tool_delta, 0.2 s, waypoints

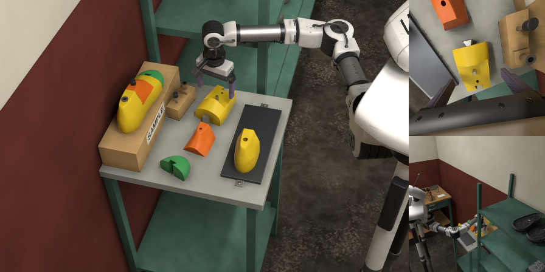R -32 1310 1377, 0 100 1, -87 -1 50, 104. Base. Camera 1402, -4 74 67, 100 5 0

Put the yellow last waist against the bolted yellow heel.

R502496523500500500500 B500500500
